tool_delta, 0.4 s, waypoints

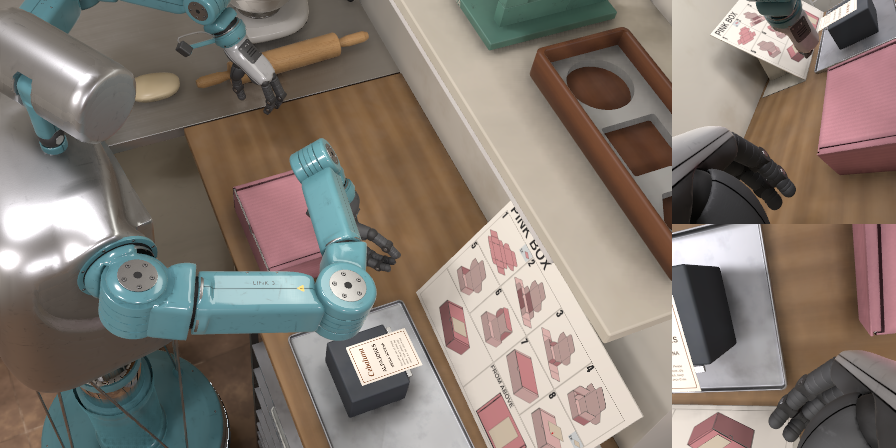R 167 1297 798, 85 21 -49, -18 98 10, 29, tips 15 25 124, 22 69 125, 4 69 125. L -88 1270 1136, 0 100 0, -89 0 47, 46, tips 15 -17 125, 21 -77 126, 4 -77 126. Base. Camera 2353, 5 83 56, 100 -6 0

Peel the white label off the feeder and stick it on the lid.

R515516533500555512501t500500500i500501500m500500500 L500500500500500500501t500500500i500500500m500500500
